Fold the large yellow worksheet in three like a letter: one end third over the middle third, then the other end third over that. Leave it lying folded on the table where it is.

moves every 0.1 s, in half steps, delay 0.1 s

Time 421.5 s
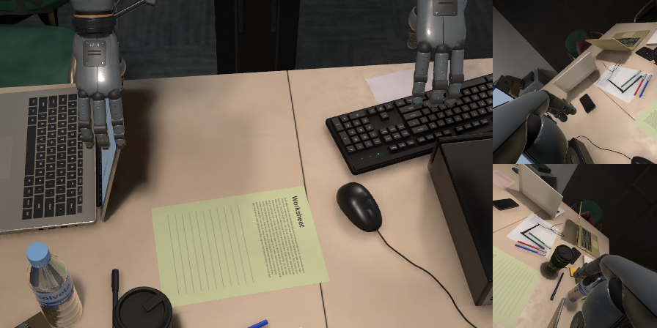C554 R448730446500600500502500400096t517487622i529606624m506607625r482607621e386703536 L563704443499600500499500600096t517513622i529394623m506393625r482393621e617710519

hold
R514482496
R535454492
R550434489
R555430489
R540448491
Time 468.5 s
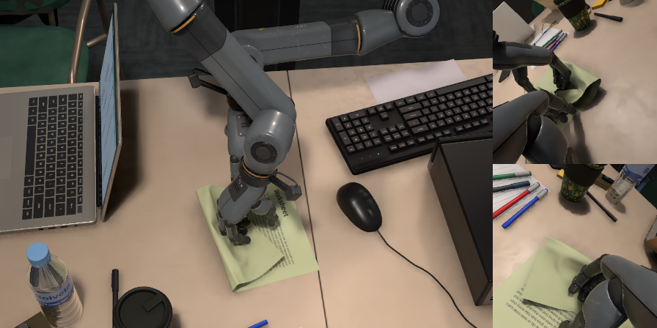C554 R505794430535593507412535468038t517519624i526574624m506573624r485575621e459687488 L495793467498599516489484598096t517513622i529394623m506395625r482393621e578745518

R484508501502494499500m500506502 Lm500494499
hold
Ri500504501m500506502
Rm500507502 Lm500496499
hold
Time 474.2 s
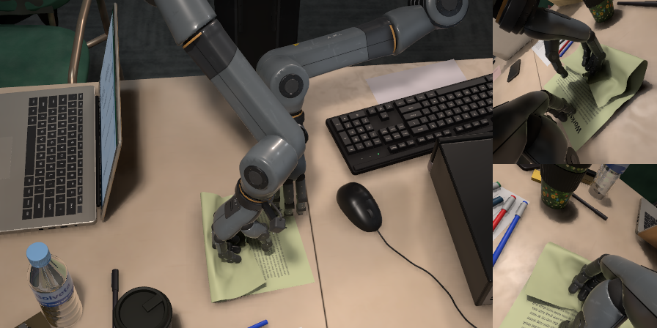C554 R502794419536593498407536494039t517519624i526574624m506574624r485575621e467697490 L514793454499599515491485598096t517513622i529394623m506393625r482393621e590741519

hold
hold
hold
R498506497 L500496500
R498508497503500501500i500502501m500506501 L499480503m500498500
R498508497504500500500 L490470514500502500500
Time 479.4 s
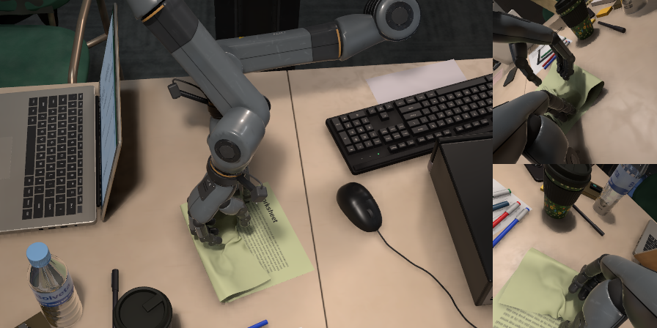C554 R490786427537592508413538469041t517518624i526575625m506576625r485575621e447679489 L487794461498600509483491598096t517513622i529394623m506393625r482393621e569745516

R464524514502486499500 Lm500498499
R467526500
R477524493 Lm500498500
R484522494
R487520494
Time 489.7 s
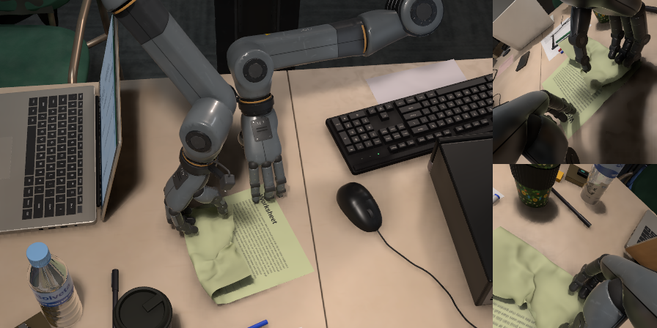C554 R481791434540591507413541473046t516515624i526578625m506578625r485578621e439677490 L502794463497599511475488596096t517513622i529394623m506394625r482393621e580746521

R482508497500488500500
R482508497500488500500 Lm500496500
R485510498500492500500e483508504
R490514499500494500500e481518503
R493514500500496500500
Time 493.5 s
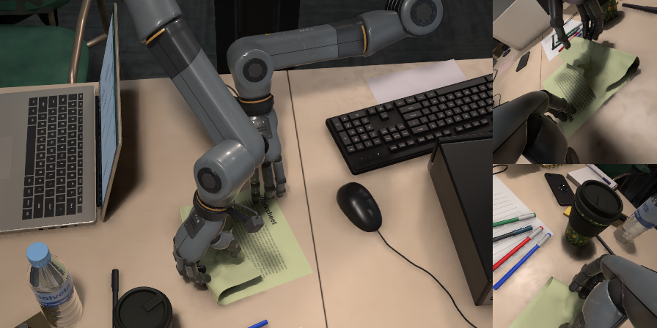C554 R488788407535593509416535458046t516515624i526578625m506578625r485579621e457695489 L502794462497599511475488596096t517513622i529394623m506393625r482393621e580747521

R499526491500502500500
R496520493500504500500
R494518494
R494516494
R492516495
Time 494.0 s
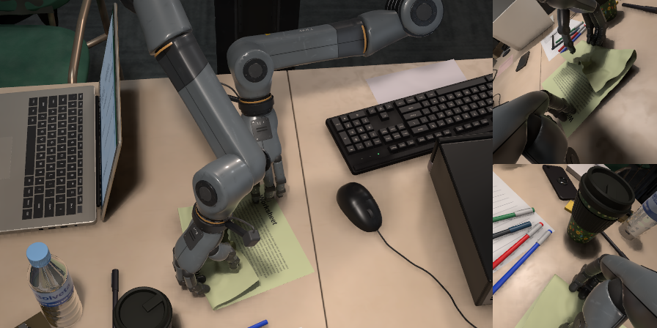C554 R487793406535593509416536460045t516515624i526578625m506577624r485578621e460701490 L502794463497599511475488596096t517513622i529394623m506393624r482393621e580747521

R496516498
R499516498i500501500m500502501
Rm500503501
Ri500504500m500504501
Rm500505501
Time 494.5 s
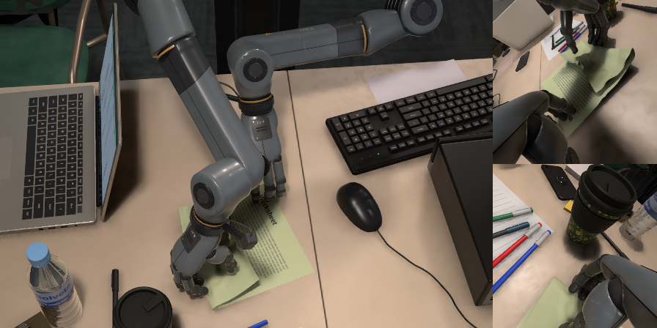C554 R487794405535593508415535460043t516515624i526575624m506575624r485578621e462704491 L502794463497599511475488596096t517513622i529394623m506392624r482393621e580747521

R501514502502500499500i500505500m500506501 Lm500501500
hold
R500514500i501505501m500507502 Lm500501501
Ri501506501
Rm500508502
R500510500i501506501
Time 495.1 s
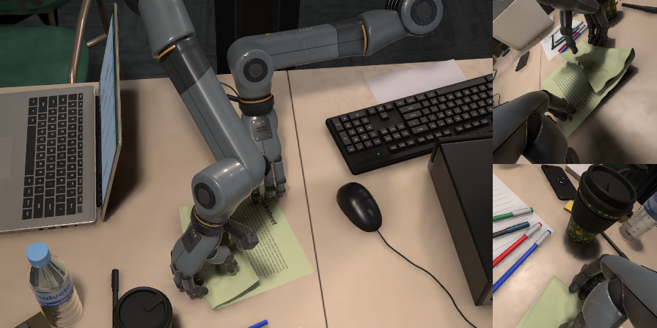C554 R487794405534594508415535460044t516516624i526576624m506576624r485578621e462704491 L502794463497599511475488596096t517513622i529394623m506392624r482393621e580747521

R500486500i501507501m500508502 Lm500502501
R500460500
R499454498i500501500m500502500r500499500
R498466508i500497499m500496499
R488484536502502499500i500496499m500495499e452444495
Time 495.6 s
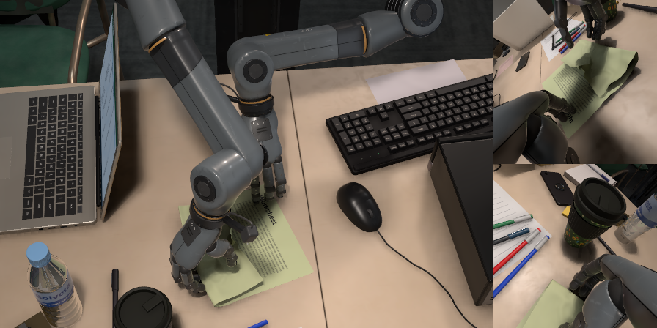C554 R487788406535593508415535460051t516516624i527582625m506583626r485579621e457697489 L502794462497599511475488596096t517513622i529394623m506394624r482393621e580747521

R476496563503502498500e433428500 Le499498503
R475504561502502496500e446442504 Lm500500501
R480508543503502498500i500499500e463470505 Le501500497
R488520522e483496504
R494536506
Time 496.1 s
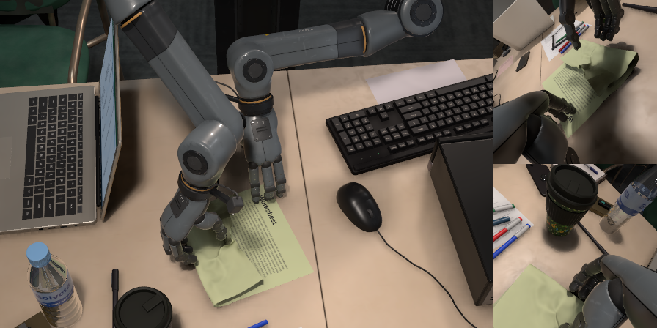C554 R481786418536593508415537462047t516515624i526578624m506578625r485578621e444683489 L502794463497599511475488596096t517513622i529394623m506392625r482393621e581747520

R498546501
R497542499
R499528498
R500514500
R501498502
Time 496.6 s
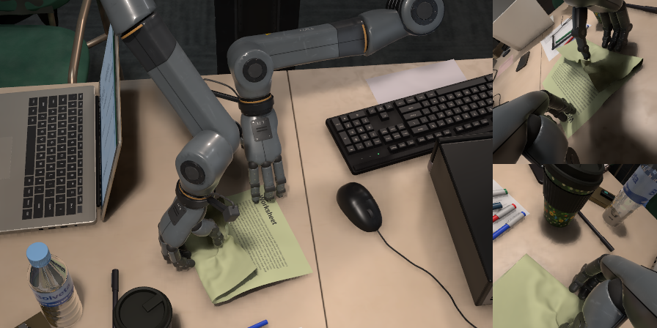C554 R480794419536593509415537462044t516515624i526576624m506576624r485578621e445689489 L502794463497599511475488596096t517513622i529394623m506392625r482393621e581746520

R502474503i500502501m500503501
R501452502m500503501
R499444503m500501500e484454505
R498460523501502497500e481452507
R492484548501506497500m500499500
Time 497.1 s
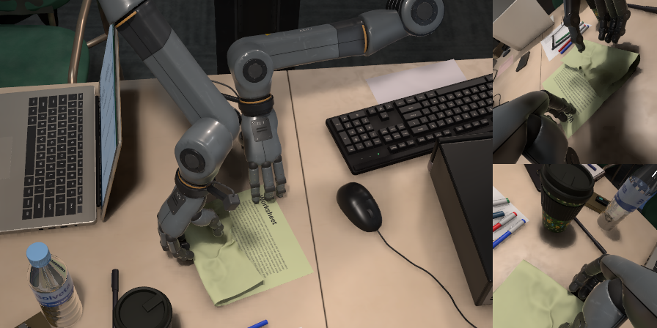C554 R480785420536593509415537462047t516515624i526578625m506579625r485578621e442681489 L502794463497599511475489596096t517513622i529394623m506393625r482393621e581746520

R487498558503506498500
R486502552503504498500
R488518536
R494534516500498500500
R495544503500496500500
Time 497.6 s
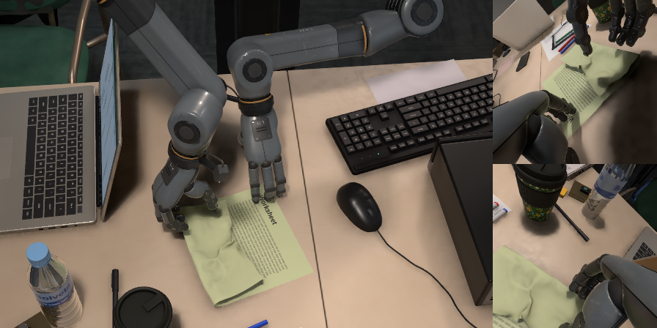C554 R477785433538592508414539466046t516515624i526578625m506578625r485578621e435675492 L502794463497599511475488596096t517513622i529394623m506393625r482393621e581746520

R494542499502496499500
R492536498
R490526499500498500500
R493518500e502506499
R496516500500498500500e508502497
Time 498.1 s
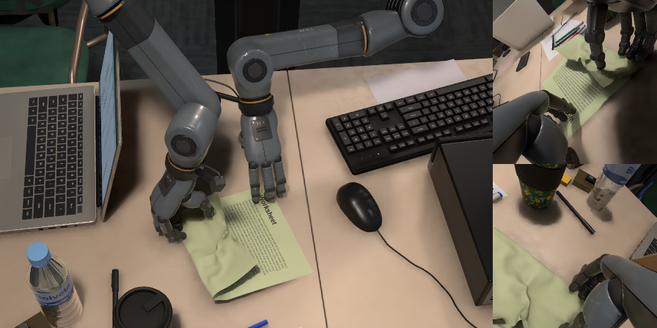C554 R476793433538592509416539463045t516515624i526577625m506577625r485578621e435680491 L502794463497599511475488596096t517513622i529394623m506393625r482393621e581746520

R496514500i500503500m500503500e505506497 Lm500501500
Rm500504501
R498514501i500505500m500505501
Ri501506500m500506501r500502500
Rm500507501
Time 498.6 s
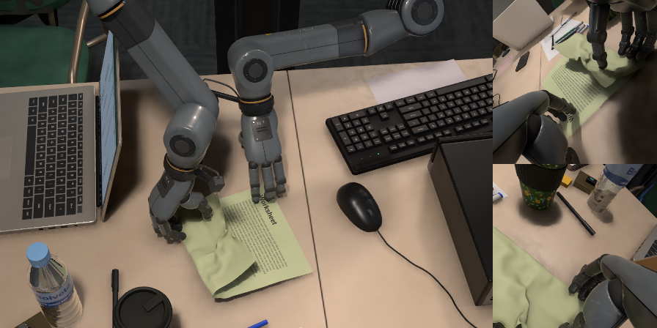C554 R475794433538592509416538462043t516516624i526575624m506575624r485577621e435679491 L502794463497599511475488596096t517513622i529394623m506392624r482393621e581746520

Ri501507501
Rm500508502r500502501 Lm500502502
Ri501507501
Ri501508501m500508502r500502501
Rm500508502 Lm500503501
Rm500509502
Ri501508501
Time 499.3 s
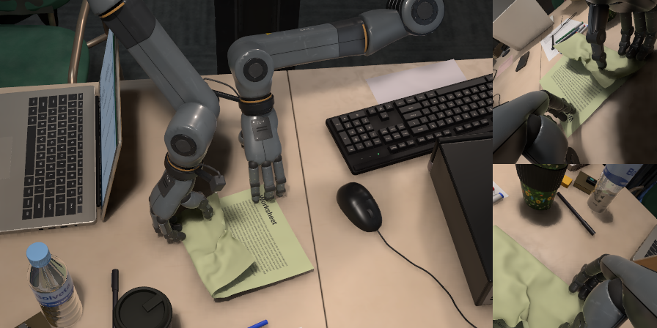C554 R475794433538592509416538462044t516516624i526576624m506576624r485578621e436679491 L502794463497599511475488596096t517513622i529394623m506392625r482393621e581746520

Rm500509502
Rm500509502
Ri501508501m500509502r500501500
Lm500503501
R496500500i501509501m500510502
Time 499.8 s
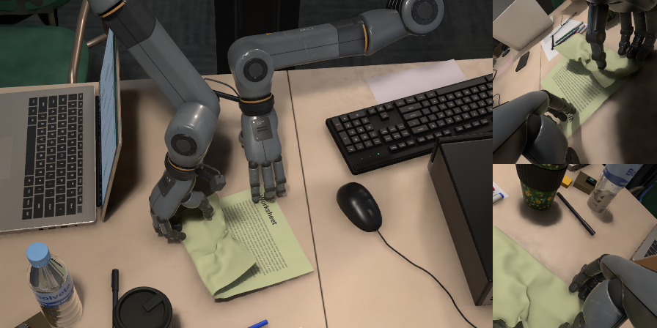C554 R475793433538592509416538462045t516516624i526577625m506577624r485579621e436679491 L502794463497599511475488596096t517513622i529394623m506392624r482393621e581746520

R494474499 Lm500504501
R495452496r500499500 L500500500
R501438494i500496499m500498499 L501482502t500499500i500501500r500501500
R503436493500496500500i499493499m500493499 L501460502504498502500
R504434491499492503500m500493499e498462508 L503442498504494502500t500496501i500503501m500503500r500503500
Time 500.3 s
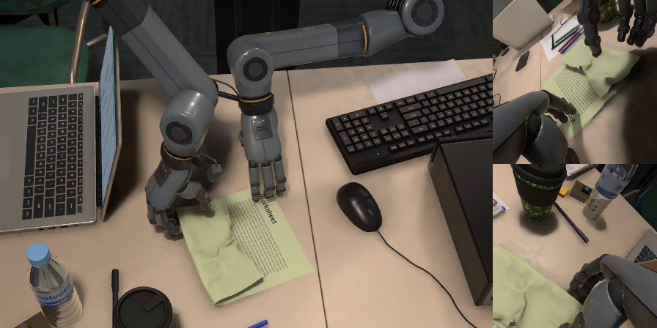C554 R475783433538592510416539462051t516515624i527582625m506584626r485579621e432673493 L502791463496599513475487596096t517512622i529395623m506396625r482394621e581746520

R505436482498488504500e503464508 L519436481505486504500t499498501m500501499
R508438471498486504500i500499500e504472507 L543436456506474506500t499497501m500502499r500504500
R509448470498486504500e505482504 L562440437506470506500i500502501
R510464479497488502500e506488501 L569448430506474506500t500497501r500500499
R508474486497484502500e504488502 L574452427506476506500t500495501i500503500m500501500r500502500
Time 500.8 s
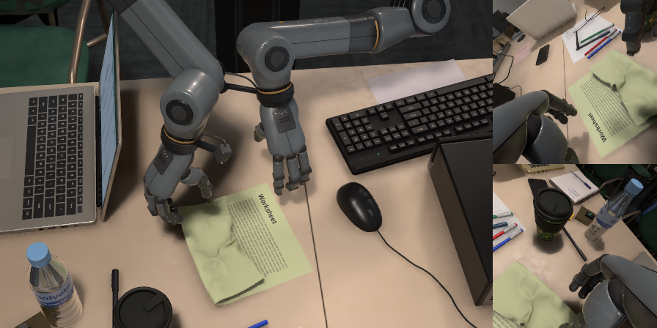C554 R477767427534593511420535452047t516515624i526578625m506579625r485578621e432665495 L512775453489598516458481589094t517509623i529397625m506399624r483398621e582743517

R508482490496478505500 L574456427506476506500t500492502i500504501m500502500r500504500
R509486492494472509500 L576458426506474506500t500497500i500504500m500504500
R511488495494468509500 L578460424506472506500t500499500i500501500m500501500r500505500
R513488494493466507500 L565466438504472507500t500496500i500502500m500502500
R513488494491464508500 L542478459504470507500t500498499i500502499m500504500r500503500e498478482
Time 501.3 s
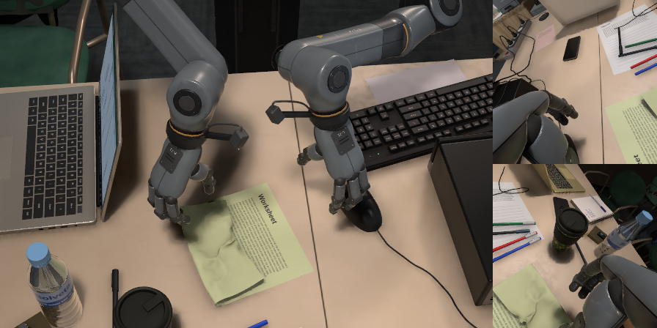C554 R479763425525596514432528432047t516515624i526578625m506579625r485578621e433662495 L532763433479596518439472575084t517503624i528402625m506401624r483404621e585736511

R514490496491464508500 L524490478506470506500i500503499m500505500r500502500
R515490498492464510500 L510496494506470506500t500499499i500503499m500504500r500502500
R513494499492462510500 L503502501506470506500i500501500m500501500r500503500
R513496499492462510500t500499500r500501500e500490504 L501504502506470506500t500493501i500504501m500503500r500503500
R512500500491464508500t500498500i500502500m500501500r500502500e495498503 L498504501504470507500t500498500i500502500m500501500
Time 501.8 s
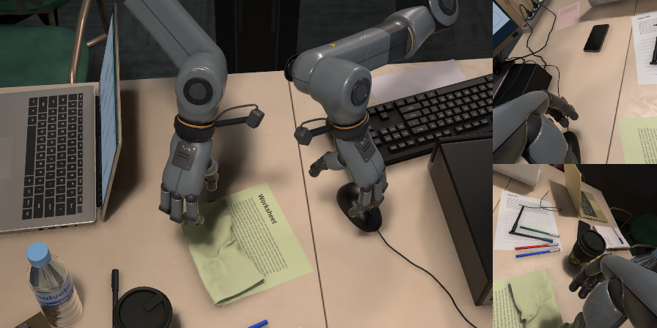C554 R482761424512598513458517411047t516515624i526578625m506579625r485578621e433661496 L537762429468593517423464553076t517499623i528406625m506406624r483408621e582733508

R514502503491466508500t500499500i500501500m500500499r500501500e482512502 L497506502507470507500t500495500i500504500m500502500r500503500
R511508502493466507500t500497500i500503500m500503500r500503500e481518500 L496508500507468507500t500499500i500501500m500503501
R511512502493466507500t501500500i500500499m500501500r500500499 L493510500507468507500t500498500i500502500m500502500r500503500
R509516504494466509500t500496500i500504500m500505500r500504500 L491516501507468507500t500494500i500504500m500503500
R510518505494466509500t500499500i500501500m500500499r500500499 L489520502507468507500t500501500i500501500m500500499r500503500
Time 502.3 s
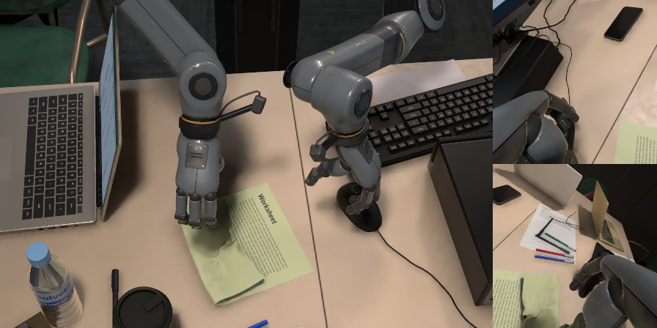C554 R485762424501600508488508401051t517513624i527580624m506581625r484580621e430662496 L535764429457589511414455526067t517494624i527411625m506410625r484412621e576735508

R510522505491466508500t500495500i500505500m500505500r500505500e486524497 L486524504507468507500t500496500i500502500m500502500
R509528506491466508500t500499500i500501500m500500501r500501500e486526497 L483528504507468507500t499500500i500503500m500503500r500502500
R509532506493466507500t500494500i500505500m500505500r499506500 L478534502506470506500t500499500i500501500m500501500r500502500
R509532506493468507500m500504500 L472538501506470506500t500495500i500504500m500502500e479504501
R506524506494476506500 L479530501503478505500t500501500i500501500m500501500e490500499
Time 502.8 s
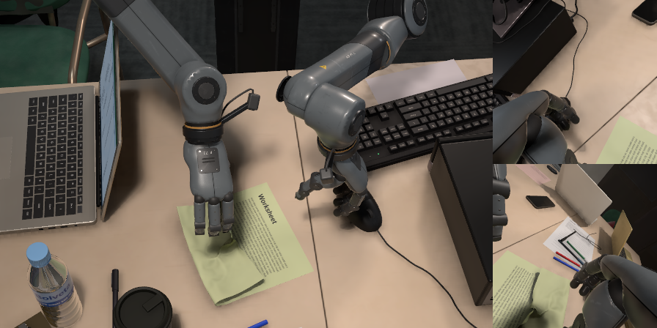C554 R487769425491600499520501402061t517508624i527586625m506586625r484586621e428668496 L530771429449586503414449497061t517491624i527414625m506413624r484415621e569737508

R502512503 L491512501502490503500t500496500i500503500m500502500
Lt500501500i500501500m500502500
Lt500501500i500500499m500502500
Li500499500
hold
hold
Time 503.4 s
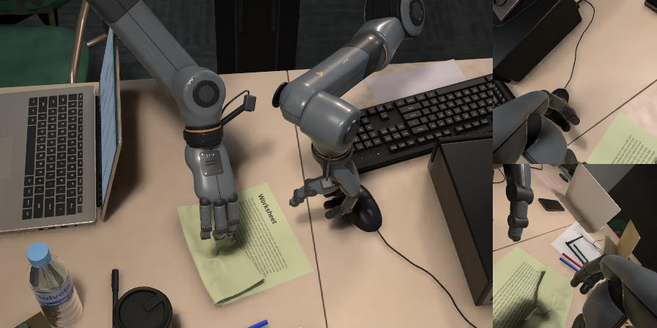C554 R488772425490599497527499404066t516505624i527587625m506588625r484588621e427670495 L528774429447585501416447490058t517490624i527416625m506416624r484415621e568737508

R501498502
R501496502
R500498500
hold
hold
R506532498498504501500t500501500r500499500
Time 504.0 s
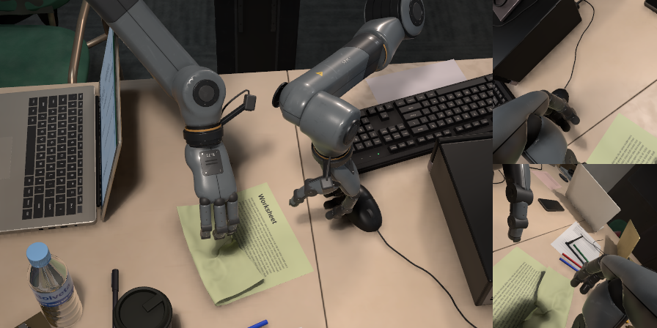C554 R488771426490599497527499404066t517505624i527587625m506588625r484588621e427670495 L528774429447585501416447490058t517490624i527416625m506416624r484415621e568737508

R513564499499510503500i500499500
R516574499500512504500m500499500e532554480
R514564496498510504500e534546483
R509554499497508502500
R503544501498506501500
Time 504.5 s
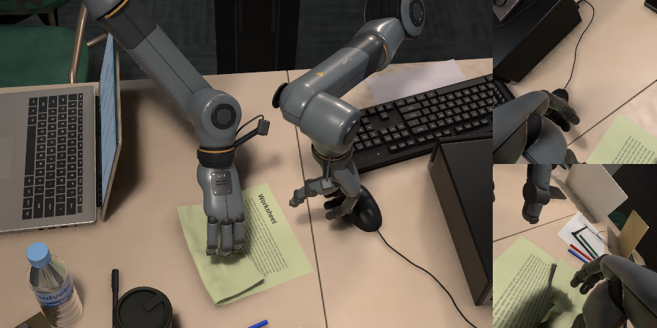C554 R491787425487599497519499402064t517506624i527587625m506587625r484588621e433680491 L528774429447585501416447490058t517490624i527416625m506416624r484415621e568737508

R500536500
R501534502 L500500500
R500528500
R500522500
R501514502
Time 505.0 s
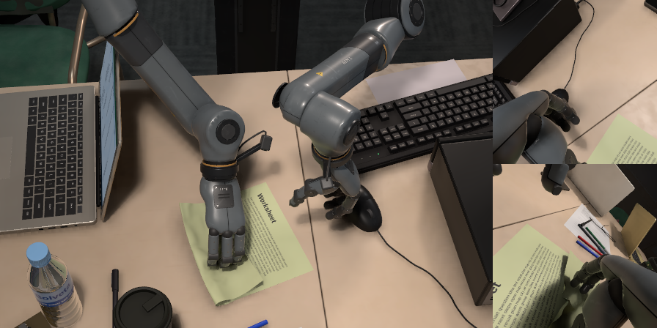C554 R491796425487599497517499401064t517506624i527587625m506587625r484588621e436689490 L528774429447585501416447490058t517490624i527416625m506416624r484415621e568737508

R499512503i500501500
hold
R499512503501500502500t501500500
hold
hold
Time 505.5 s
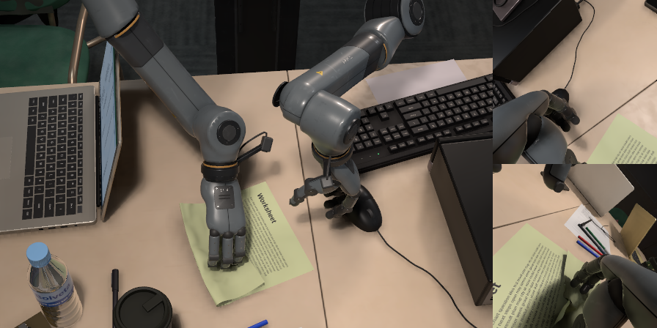C554 R491796424486599496517498401064t516506624i527586624m506587625r484588621e436690490 L528774429447585500416447490058t517490624i527416625m506416624r484415621e568737508

R498510504t502499500i500503501m500501500r500501500
Rt502497500i500505501m500503500r500502500
R497508502500500500500t502496500i501506500r500503500
Rt501496500
Rt500494500i501506499m500503500r500504500
R499508503500498500500t500494500i500502500r500503500
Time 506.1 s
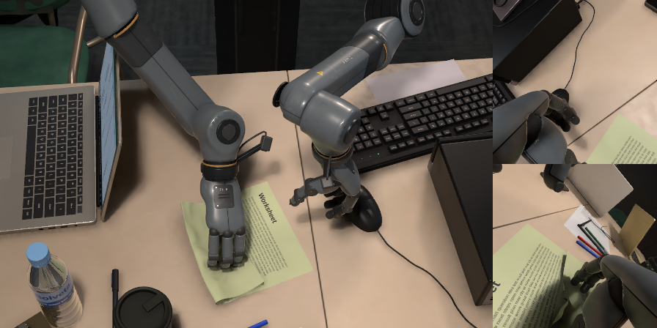C554 R491796425487599495517498401070t518504624i528592625m506590625r484590621e436690490 L528774429447585500416447490058t517490624i527416625m506416624r484415621e568737508

R498508504500498500500t500491500i500502500m500505500r500504500
R498508504500498500500t500492499m500503500
Rt501491499i500503500m500505500r500504500
Rt501492499i500504500m500504500r500504500
Rt501491499i501507500m500505500r500505500
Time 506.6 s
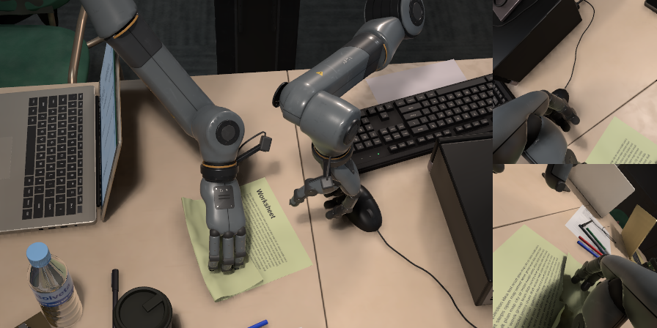C554 R491796425487599495518498402083t517496623i528594625m506595625r483595621e436690491 L528774429447585500416447490058t517490624i527416625m506416624r484415621e568737508

R498508501t500495499i501507500
R497508499501498502500i501506499
Rt500502501i500500499m500499500r500496500
Rt500509502i500496500m500497500r501494500
Rt500514503i500494500m500496500
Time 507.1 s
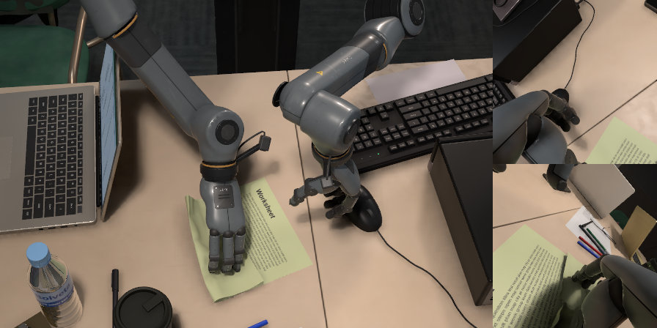C554 R491796425487599495519497402093t517490623i528598626m506600625r483599621e435691491 L528774429447585500416447490058t517490624i527416625m506416624r484415621e568737508

Rt500514503i500494500
R498508504i500495500m500498500
Ri500498500
Rt501507501i500498499m500498500r500499500
Rt501504501i500500499m500499500
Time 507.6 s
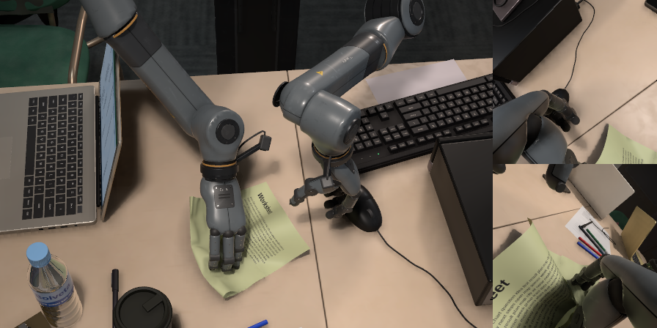C554 R491796425487599495519497402078t516500625i528592627m506596625r483594621e435690491 L528774429447585500416447490058t517490624i527416625m506416624r484415621e568737508

Rt501501500i500501498r500498500
R498510504502502499500t501499500i500503498m500501500
R501510509502508499500t501497499i500503498
R507510515501512502500e514502496
R511508517501514502500t501498500r500499500e518500495 Le500502500
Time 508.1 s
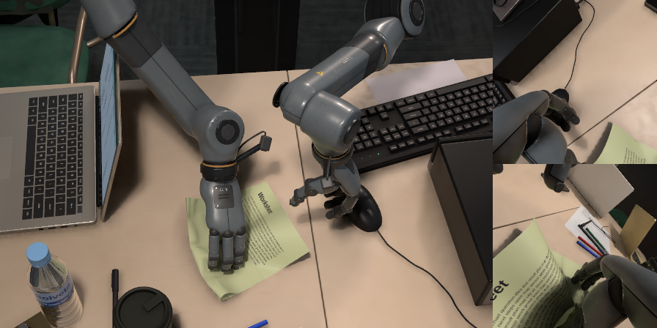C554 R491796425487599496516498401081t516498625i528595625m506596625r483592621e435691491 L528774429447585500416447490058t517490624i527416625m506416624r484415621e568737508

R511508517500516500500t501499500e515502498
R509506513500516500500e512508497
R508506512500516500500t502499500e509508499
R506506510500516500500t502499500e511508498
R505506508500516500500e515504498
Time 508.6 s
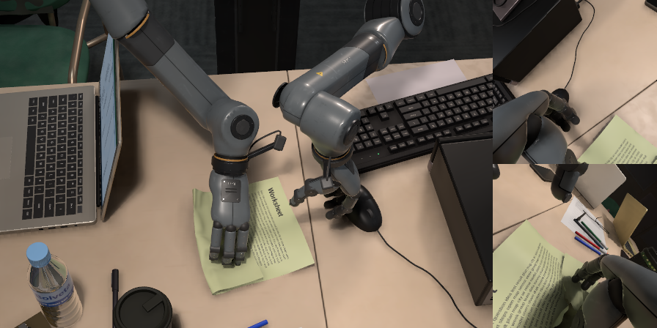C554 R494796428486599498501498400086t515495624i528597625m506597625r483592621e440691490 L528774429447585500416447490058t517490624i527416625m506416624r484415621e568737508

R505506508500516500500e515504498
R504506507500514500500e511510498
R500506504500512500500e506512498
R499506503500508500500
R499504503
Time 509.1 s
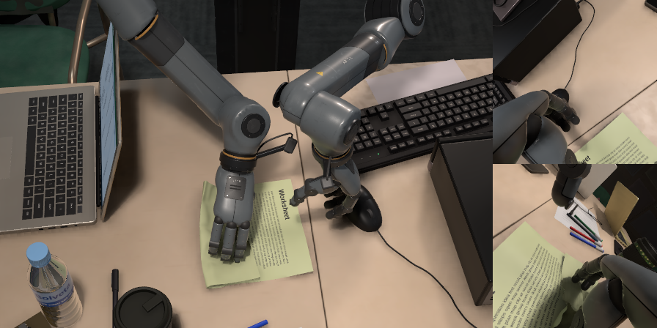C554 R495796430486599499489498401086t515494624i528596625m506596625r483592621e442692489 L528774429447585500416447490058t517490624i527416625m506416624r484415621e568737508

R499496503
R498476501
R500454500
R500430500t500499500i500504500m500504500r499507500e489448502 Le501500502
R500424500
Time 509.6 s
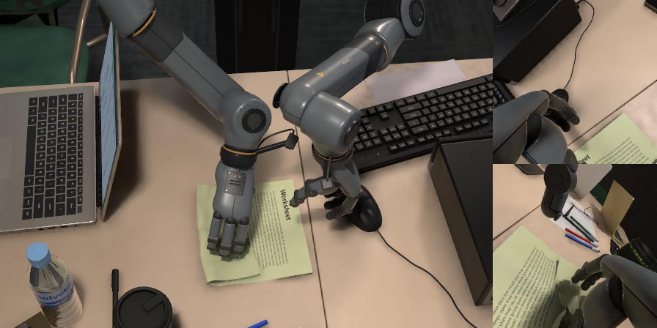C554 R495791430486599499488498401086t517494624i528596625m506596625r483592621e440688489 L528774429447585501416447490058t517490624i527416625m506416624r484415621e568737508

R500450500r499507500
R500486500501502502500
hold
hold
hold
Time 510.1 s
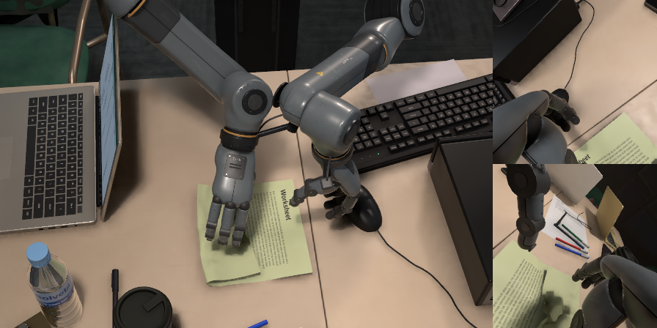C554 R495781430486599500487498401090t517493624i528600625m506600625r483600621e438681490 L528774429447585501416447490058t517490624i527416625m506416624r484415621e568737508

R502500532504494495500
R503502560510488489500
R501504565511488488500e463488512
R500506559512488490500t500499500i500501500m500501500r500501500e465486513
R501508542514488489500e471494511
